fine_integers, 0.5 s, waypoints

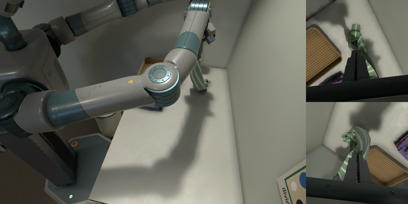R 773 27 284, 27 27 -92, -96 4 -27, 3. L 839 158 281, 17 -23 -96, 61 -74 29, 2. Base. Camera 387 -646 772, 15 66 -74, 97 -24 -1
77271,2720,28401,-19476,19430,-22,329,83876,15757,28127,26942,9593,1220,187,0,0,0

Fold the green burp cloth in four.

76791,2101,30922,-19000,20034,47,266,83371,15183,30582,26465,10431,841,29,-3,-4,5
